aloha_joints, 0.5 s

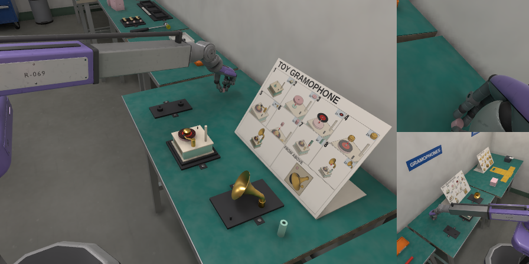R joints -17 78 311 -6 -41 9, 898 259 41, 0 0 -100, 98 18 0, 8, tips 16 37 121, 24 61 122, 7 59 122, -8 30 72, -17 31 63. Torso joints 712. Base. Camera 334 -717 692, 33 71 -62, 91 -42 -1
[-0.293, 1.355, 0.311, -0.100, -0.711, 0.165, 0.09, 0.016, 0.037, 0.121, 0.024, 0.061, 0.122, 0.007, 0.059, 0.122, -0.008, 0.030, 0.072, -0.017, 0.031, 0.063, 0.712, 0.000, 0.000, 0.000]

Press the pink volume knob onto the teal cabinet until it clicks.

[-0.289, 1.365, 0.296, -0.127, -0.726, 0.209, 0.00, 0.016, 0.039, 0.121, 0.024, 0.060, 0.122, 0.006, 0.057, 0.121, -0.008, 0.030, 0.068, -0.016, 0.031, 0.064, 0.712, 0.000, 0.000, 0.000]
